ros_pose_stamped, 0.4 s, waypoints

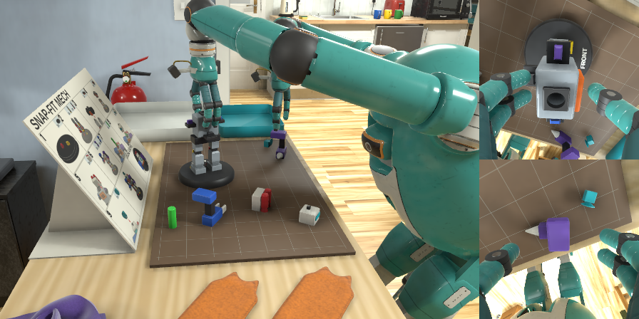R 372 -169 943, -1 0 -100, -27 -96 0, 82, tips 0 -50 145, 12 49 147, -12 48 147. L 573 -28 996, 0 1 -100, 43 -90 -1, 58, tips 0 38 145, 12 -37 147, -12 -37 147. Base. Camera 512 914 1302, -2 -91 -41, -100 2 1
right_pose: {position: {x: 0.3721, y: -0.1692, z: 0.9430}, orientation: {x: -0.991, y: 0.135, z: 0.003, w: 0.001}}
right_gripper: {position: 0.0817}
right_thumb: {thumb_x: 0.0000, thumb_y: -0.0502, thumb_z: 0.1451}
right_index: {index_x: 0.0115, index_y: 0.0488, index_z: 0.1466}
right_middle: {middle_x: -0.0115, middle_y: 0.0484, middle_z: 0.1468}
left_pose: {position: {x: 0.5730, y: -0.0277, z: 0.9965}, orientation: {x: -0.975, y: -0.223, z: 0.000, w: 0.004}}
left_gripper: {position: 0.0579}
left_thumb: {thumb_x: 0.0000, thumb_y: 0.0384, thumb_z: 0.1454}
left_index: {index_x: 0.0115, index_y: -0.0365, index_z: 0.1468}
left_middle: {middle_x: -0.0115, middle_y: -0.0366, middle_z: 0.1471}
base: {forward: 0.0000, left: 0.0000, turn_left: 0.000}

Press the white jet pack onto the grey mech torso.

right_pose: {position: {x: 0.3721, y: -0.1692, z: 0.9431}, orientation: {x: -0.991, y: 0.135, z: 0.003, w: 0.001}}
right_gripper: {position: 0.0824}
right_thumb: {thumb_x: 0.0000, thumb_y: -0.0504, thumb_z: 0.1451}
right_index: {index_x: 0.0115, index_y: 0.0482, index_z: 0.1465}
right_middle: {middle_x: -0.0115, middle_y: 0.0482, middle_z: 0.1467}
left_pose: {position: {x: 0.5730, y: -0.0276, z: 1.0068}, orientation: {x: -0.976, y: -0.218, z: 0.000, w: 0.004}}
left_gripper: {position: 0.0597}
left_thumb: {thumb_x: 0.0000, thumb_y: 0.0388, thumb_z: 0.1454}
left_index: {index_x: 0.0115, index_y: -0.0379, index_z: 0.1468}
left_middle: {middle_x: -0.0115, middle_y: -0.0377, middle_z: 0.1471}
base: {forward: -0.0010, left: 0.0000, turn_left: 0.000}
